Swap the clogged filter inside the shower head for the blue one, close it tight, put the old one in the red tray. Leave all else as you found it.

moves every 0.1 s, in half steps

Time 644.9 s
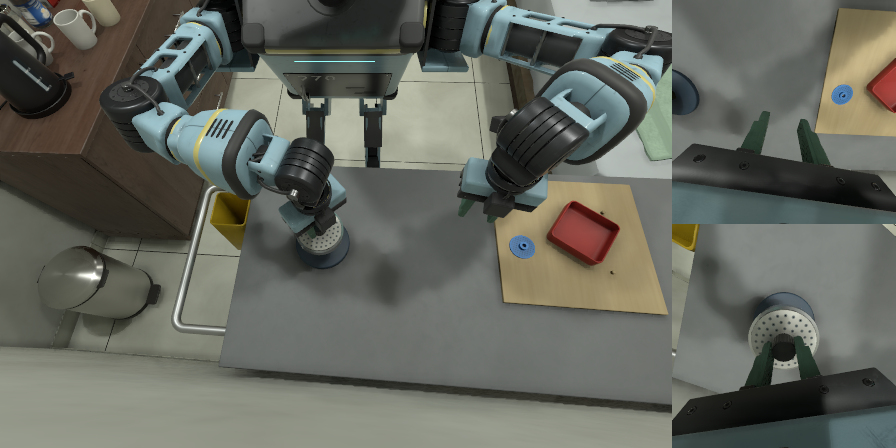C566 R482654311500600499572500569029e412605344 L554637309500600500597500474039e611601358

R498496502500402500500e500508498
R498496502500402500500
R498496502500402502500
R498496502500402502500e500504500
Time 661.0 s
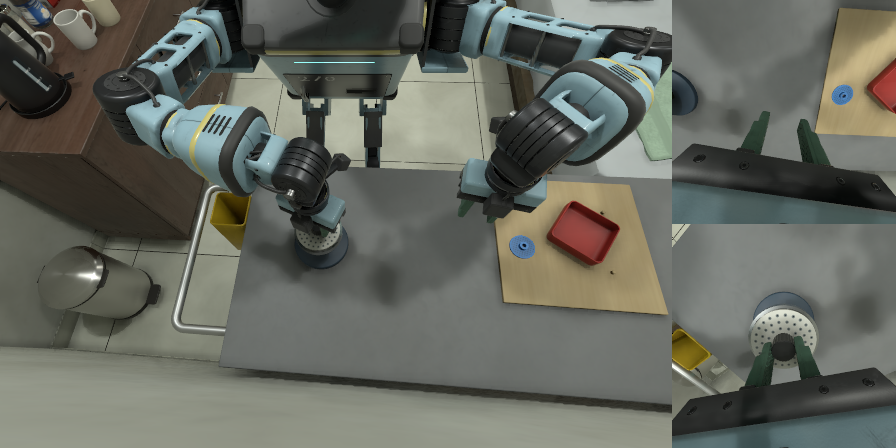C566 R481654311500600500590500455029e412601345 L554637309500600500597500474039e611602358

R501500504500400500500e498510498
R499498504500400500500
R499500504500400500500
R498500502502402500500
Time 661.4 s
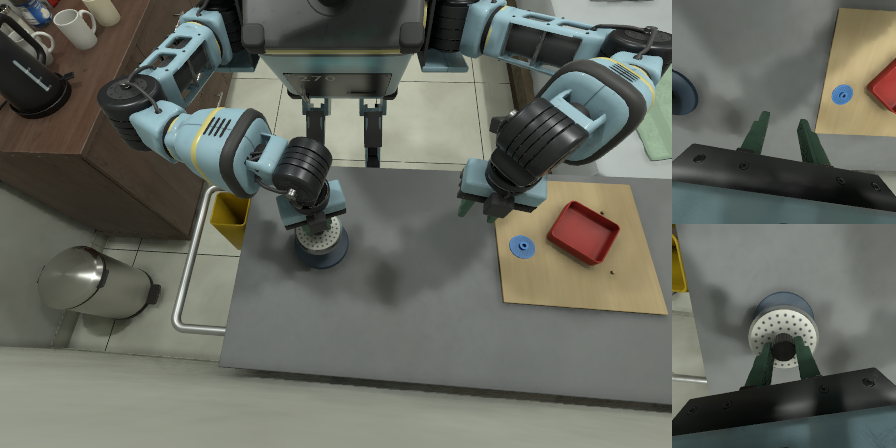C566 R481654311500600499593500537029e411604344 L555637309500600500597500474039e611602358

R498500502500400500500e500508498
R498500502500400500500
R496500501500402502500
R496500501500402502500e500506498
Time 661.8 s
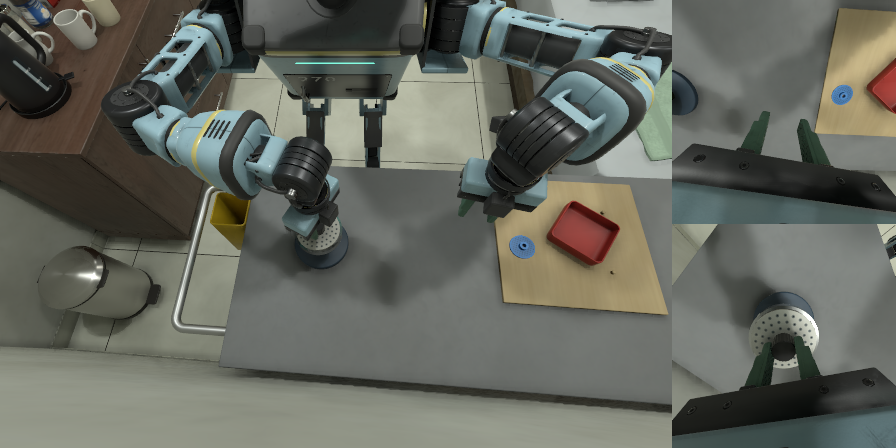C566 R481653311501600499542500591029e411607343 L555637309500600500597500474039e611602358

R496500501500402502500
R496500499500400502500
R496502499500400502500e502508498
R496502499500402502500
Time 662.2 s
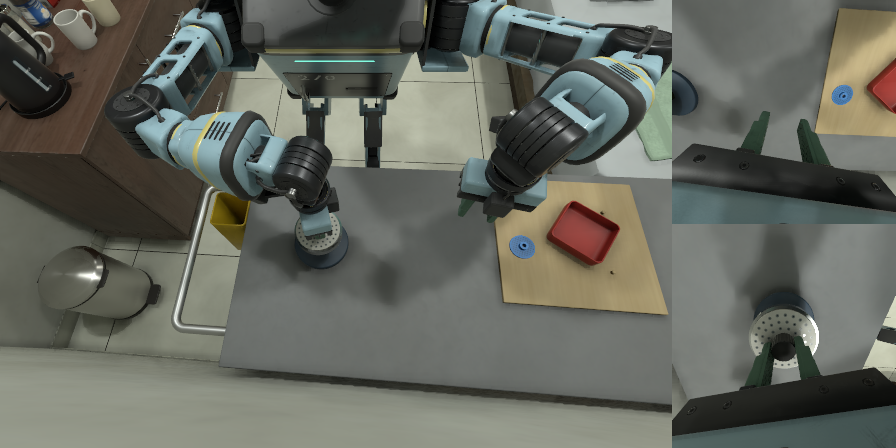C566 R481654311501600500469500595029e412608343 L555637310500600500597500474039e611602358

R496500499500402502500
R496500497500400500500e500504500
R496500497500400500500
R496498497498402500500
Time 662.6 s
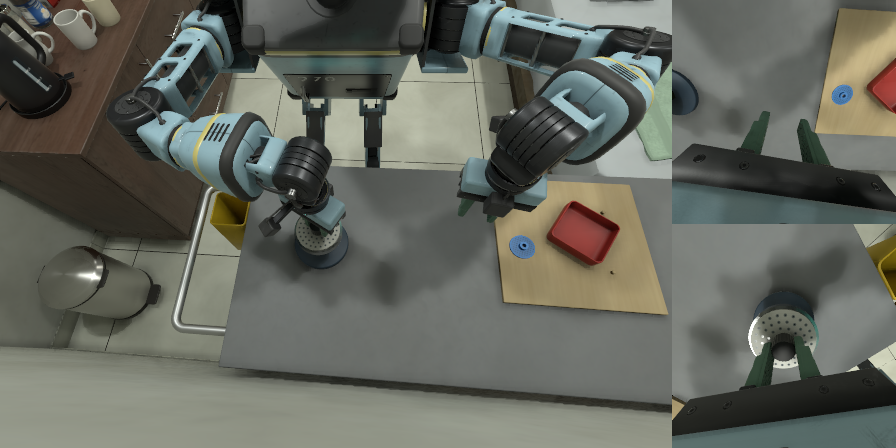C566 R481653311501600501413500549029e412610343 L554637310500600500597500474039e611602358

R496500497498400502500e498504500
R496500497500402502500
R498500498500402500500
R498498498500402500500e500504500
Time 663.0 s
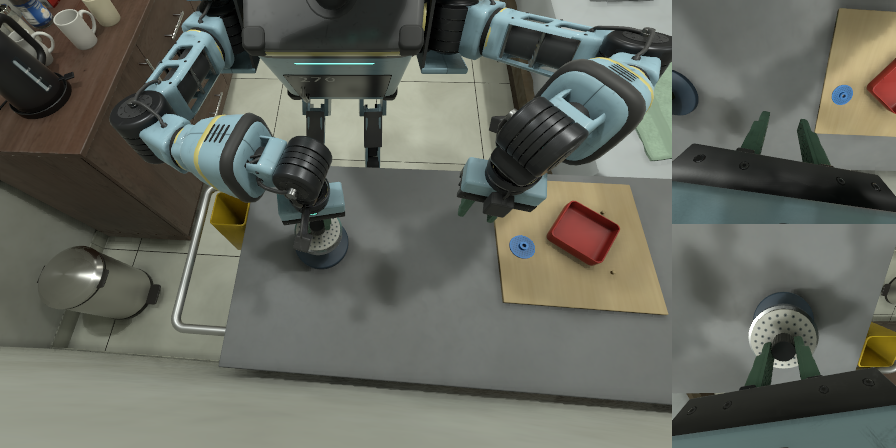C566 R481653311500600501403500477029e412612342 L554637310500600500597500474039e611602358

R499500496498400500500
R499500496498408500500
R498504498500442500500
hold
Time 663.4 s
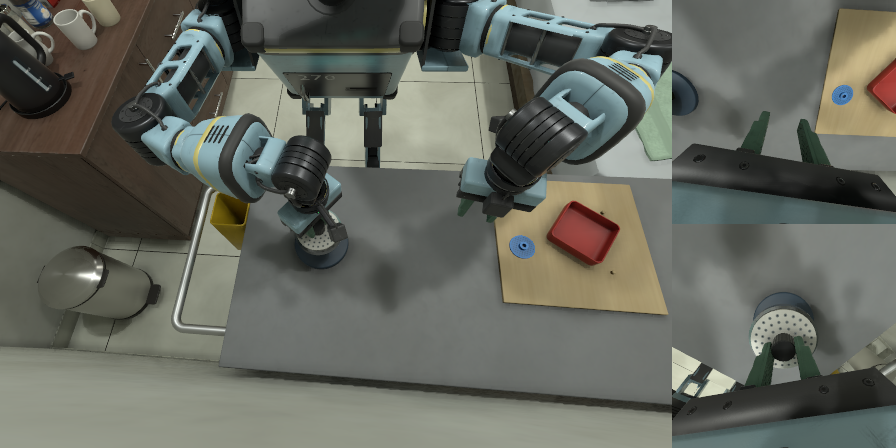C566 R481653311500600501435500424029e412613342 L554637310500600500597500474039e611602358

R500500498
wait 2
R500498498
R500496498
R500494498
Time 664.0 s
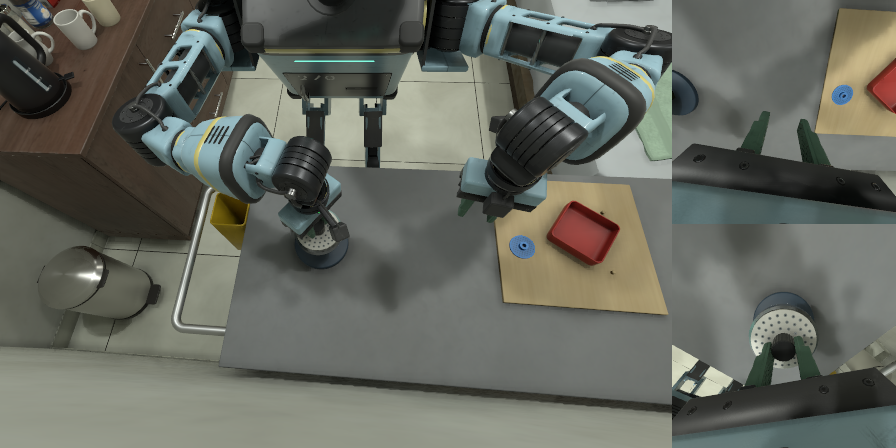C566 R481653311500600501436500423029e412613342 L554637310500600500597500474039e611601358

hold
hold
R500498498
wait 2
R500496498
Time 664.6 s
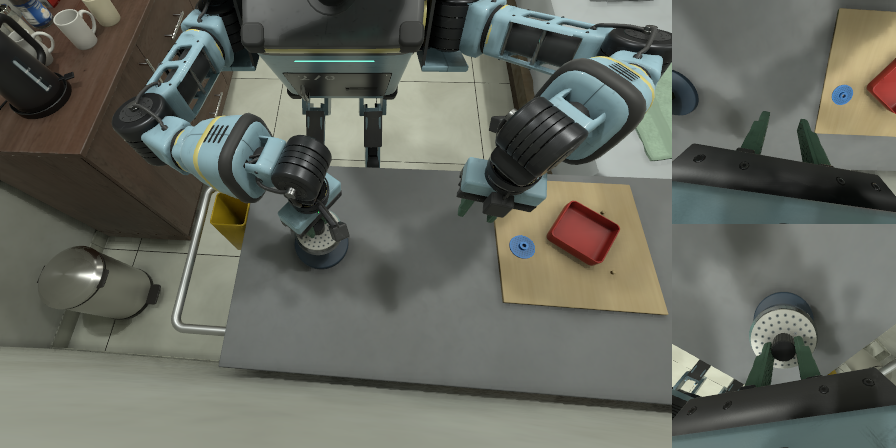C566 R481653311499600501436500424029e412613342 L554637310500600500597500474039e611601358

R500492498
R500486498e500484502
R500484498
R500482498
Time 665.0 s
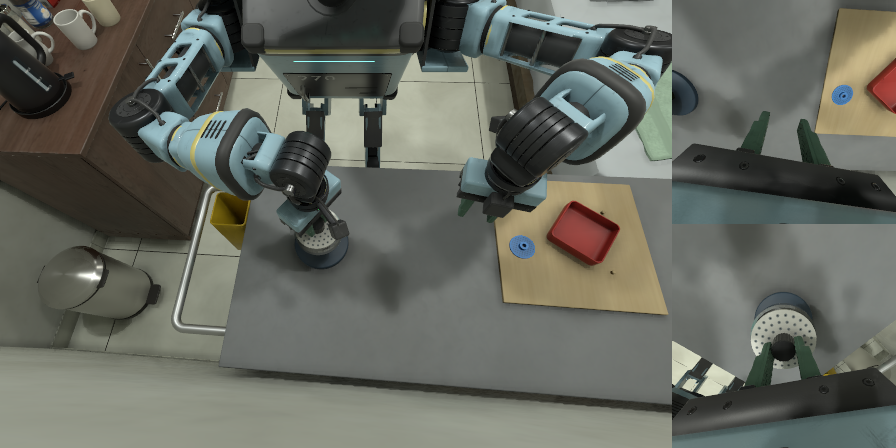C566 R481650311500600501435500424030e412610343 L554637310500600500597500474039e611602358

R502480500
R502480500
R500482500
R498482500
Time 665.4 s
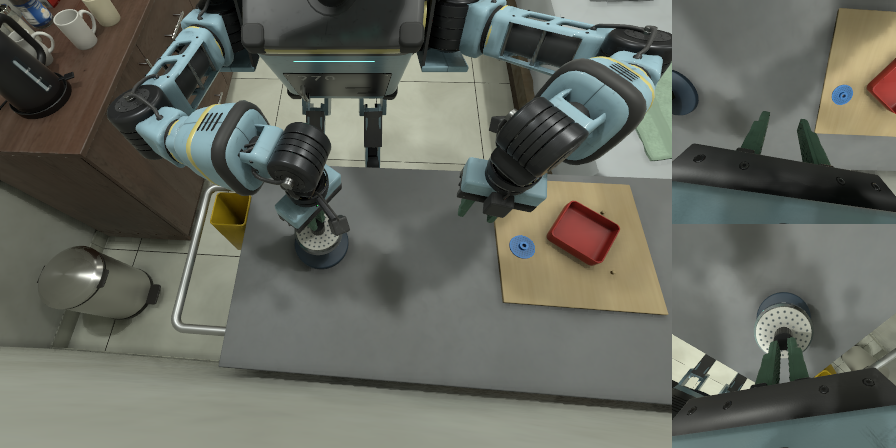C566 R481646311500600501435500424005e413608343 L554637309500600500597500474039e611602358

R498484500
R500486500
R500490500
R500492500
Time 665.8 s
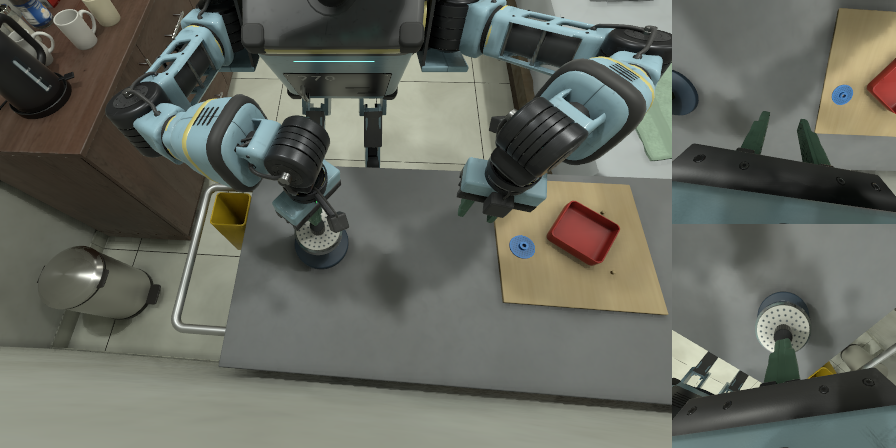C566 R481643311500600500435500424000e413607343 L554637309500600500597500474039e611602358

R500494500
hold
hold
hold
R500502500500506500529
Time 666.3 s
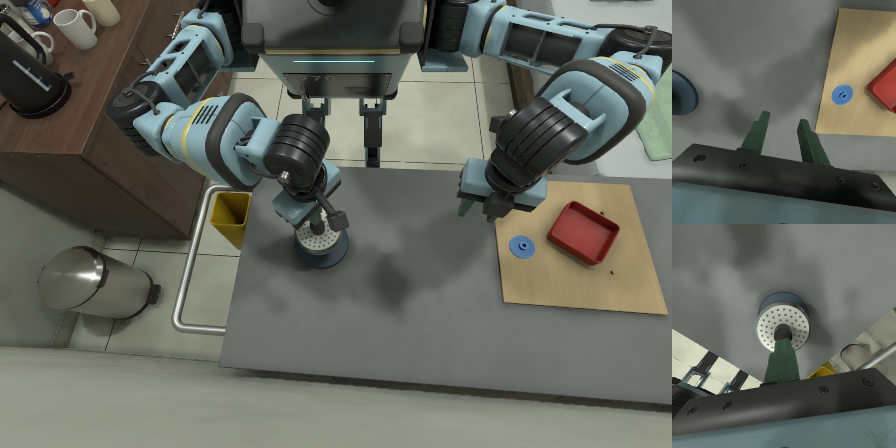C566 R481642311500600501435500424000e413606343 L554637309500600500597500474039e611602358

R500504500500514500540
R500506500500520500500
R500506502500528500500
R500508502500534500500
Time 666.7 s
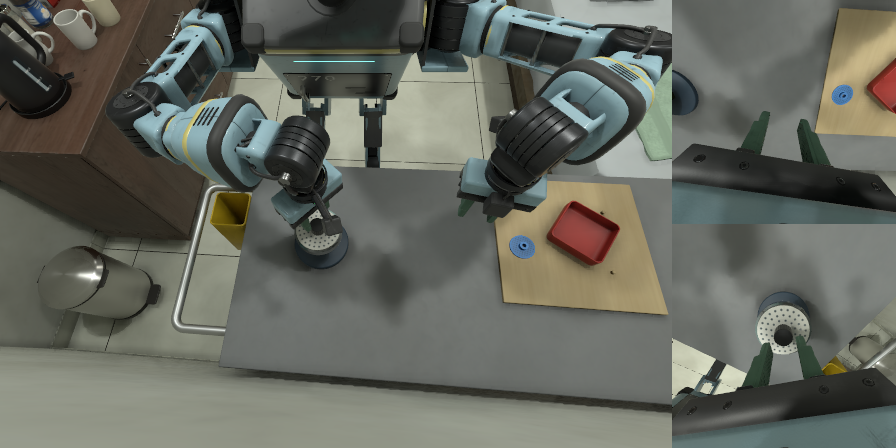C566 R481643311500600501424500434040e413607343 L554637309500600500597500474039e611602358

R500510500500536500500e498496502
R500510498500536500500
R500508500500536500500
R500508500500538500500
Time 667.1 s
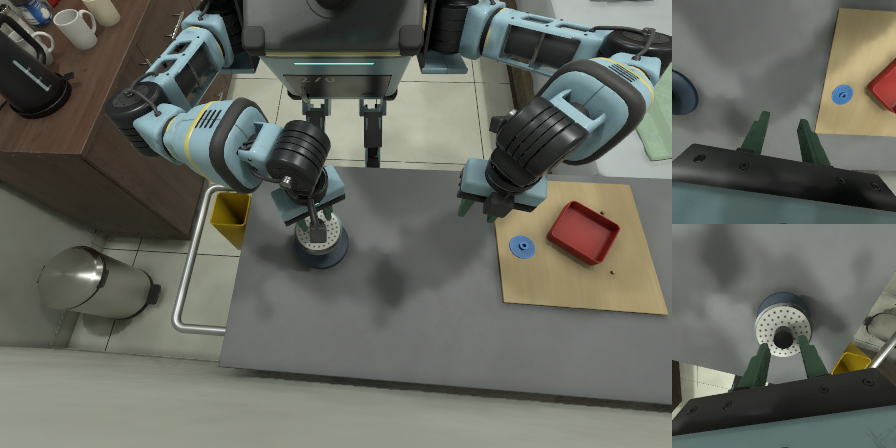C566 R481645311500600501409500458040e413607343 L554637309500600500597500474039e611602358

R500510498500538500500
R500510498500538500500
R500510500500536500500
R500508502500536500500
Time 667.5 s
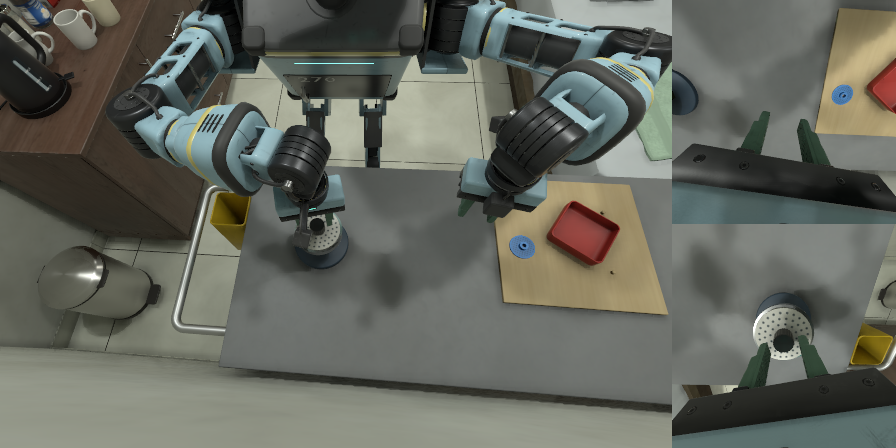C566 R481648311500600501401500485040e413608343 L554637309500600500597500474039e611602358

R500508502500538500500e496498501
R500510502500538500500
R500512500500536500500
R500514500500536500500
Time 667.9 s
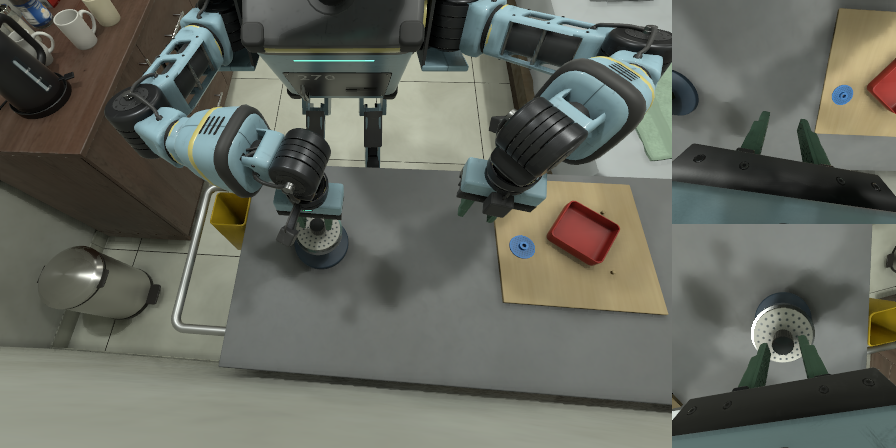C566 R481650311500600501401500514040e412608343 L554637310500600500597500474039e611601358

R500508500500538500500
R500508500500538500500e498496502 Le500502500
R500508500500536500500
R498506500500534500500
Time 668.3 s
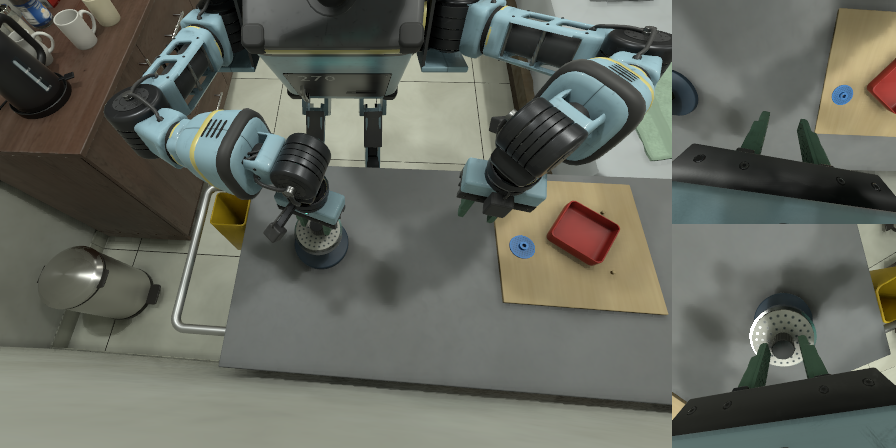C566 R481652311500600500409500541040e412608343 L554637310500600500597500474039e611602358

R500508500500532500500
R500508500500528500500
R502506502500522500500
R502504500500516500500
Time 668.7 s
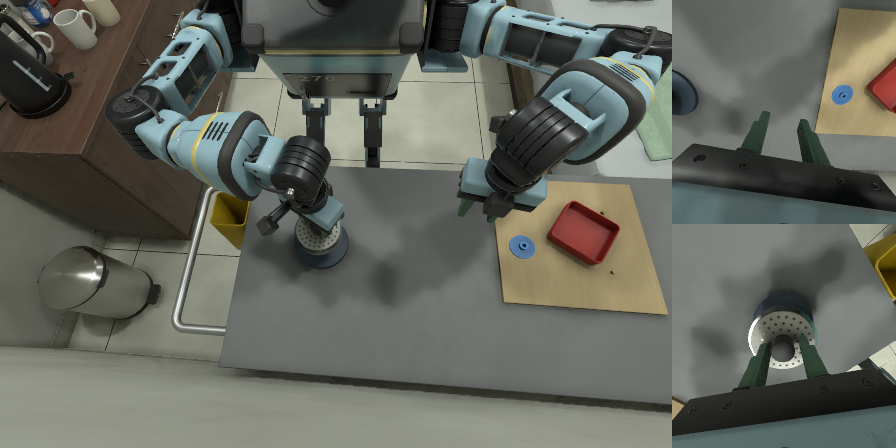C566 R481653311500600500419500559040e411609343 L554637309500600500597500474039e611602358

R500504500500512500500
hold
hold
hold
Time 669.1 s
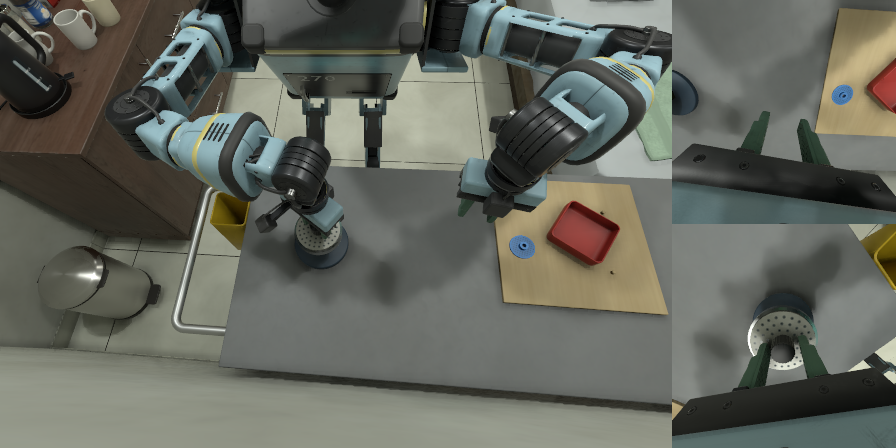C566 R481654311501600500423500564040e411609343 L554637309500600500597500474039e611602358

R502500498500500500496
R502500498500500500460
hold
hold
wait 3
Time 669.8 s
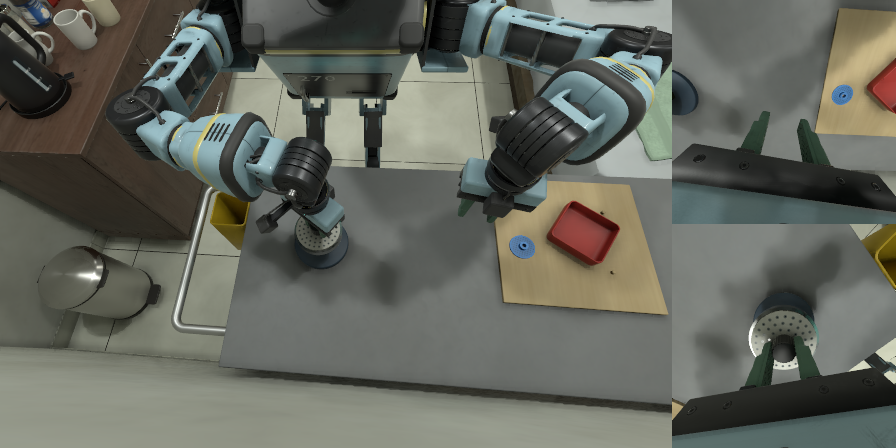C566 R481654311501600500423500564029e412609343 L554637309500600500597500474039e611602358

R500498500500486500500
R500498500500472500500
R500496500500466500500e500496500
R502496500500462500500
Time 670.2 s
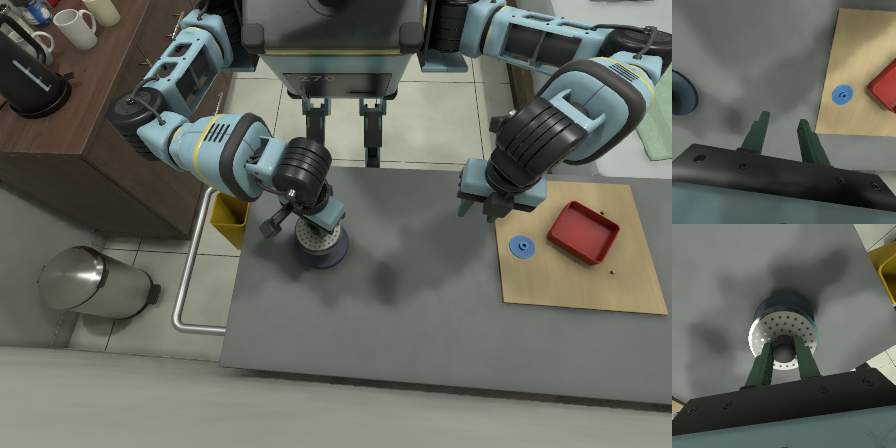C566 R481654311500600501416500554029e412609343 L554637309500600500597500474039e611602358

R502494500498462500500
R502492502500464500500
R500492500500464500500
R500490500500466500500
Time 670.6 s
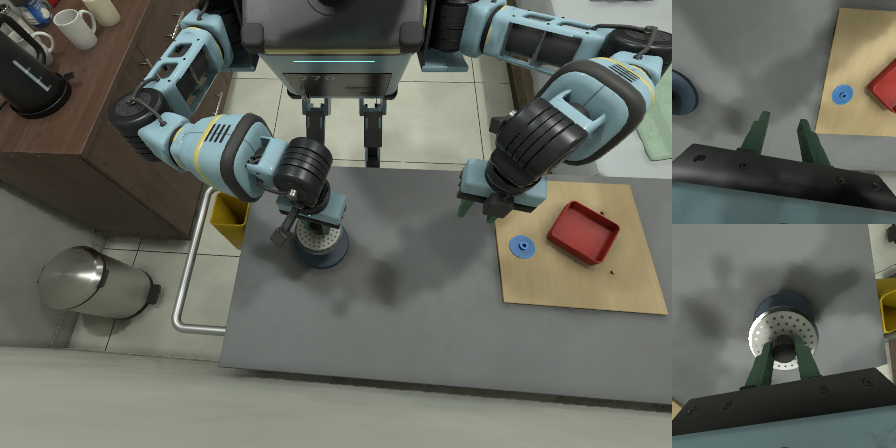C566 R481654311500600501404500527029e412610343 L554637309500600500597500474039e611602358

R500490500500478500500
hold
hold
hold
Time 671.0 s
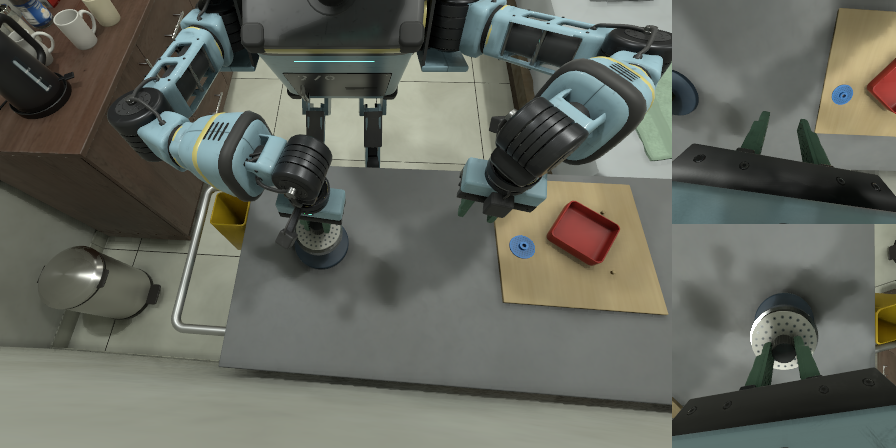C566 R481652311500600500401500517029e412610343 L554637310500600500597500474039e611601358

hold
hold
R500504502
hold
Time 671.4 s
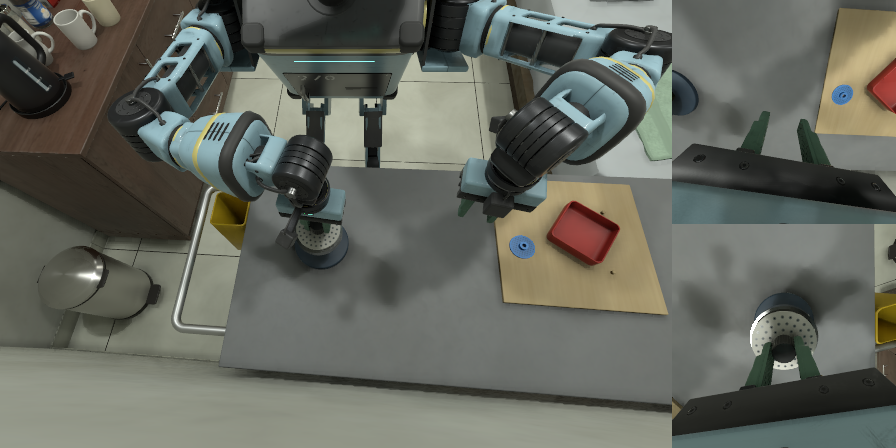C566 R481653311500600500401500517029e412610343 L554637309500600500597500474039e611601358

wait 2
R502500500
R502498500
hold
R500496500
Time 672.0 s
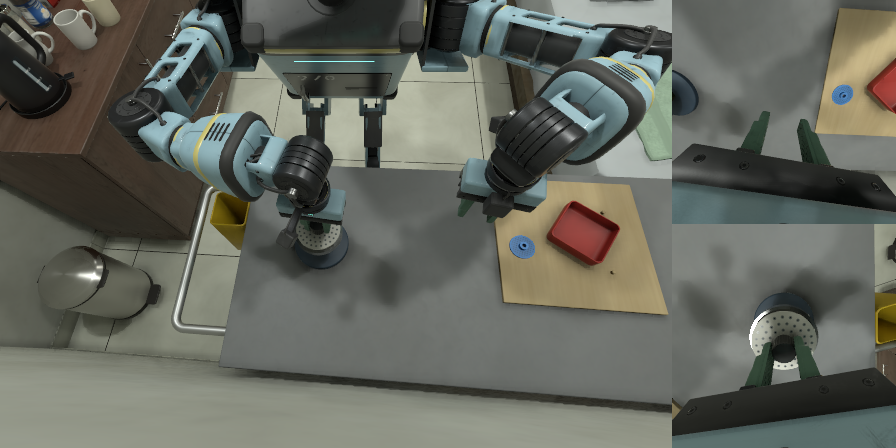C566 R481653311500600501402500517029e412610343 L554637309500600500597500474039e611602358

R500494500
hold
R500496500
R500496498
